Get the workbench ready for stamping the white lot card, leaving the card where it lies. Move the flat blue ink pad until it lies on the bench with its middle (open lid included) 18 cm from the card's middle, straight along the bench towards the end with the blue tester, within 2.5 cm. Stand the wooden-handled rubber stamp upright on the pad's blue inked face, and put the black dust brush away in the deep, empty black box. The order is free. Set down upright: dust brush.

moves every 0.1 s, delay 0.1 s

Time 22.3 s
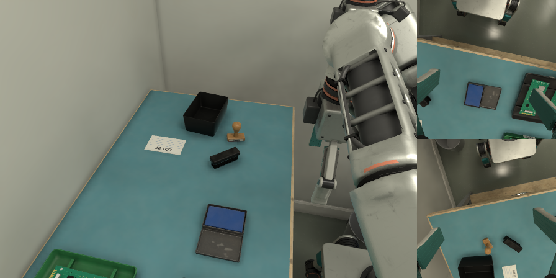C541 R584598423500600500478500402144e622564492 L554611352500600500479500402144e549567270

hold
R495503496500501500500
R487509490500502499500
R476517481499507498500
R465524472499513496500
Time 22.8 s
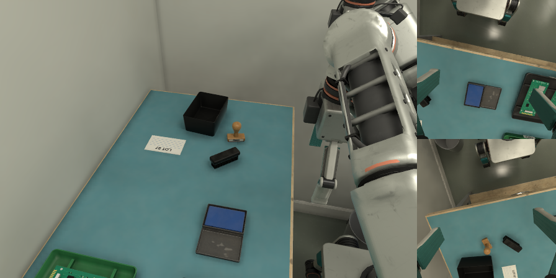C541 R581600421501600500476500403144e618564490 L555611352500600500479500402144e549567270

R458529466497521494500
R455531463496526492497
R454533462495530491507
R454533462494532492500
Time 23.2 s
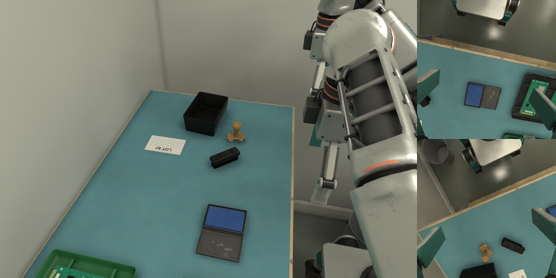C541 R569608411508600496455500411141e607567484 L554611352500600500479500402144e549567271

R455534462493533492500
R455534462492533493500
R455534462491533494500
R454534462491533495496
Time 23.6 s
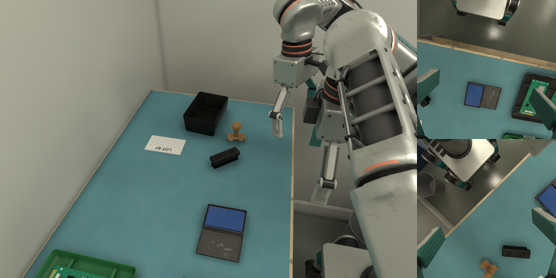C541 R552620397515598484423501436141e589579474 L554611352500600500479500402144e549567271

R454535462490533495500
R454535463489533496500
R455536464489533497506
R455537464489533498500
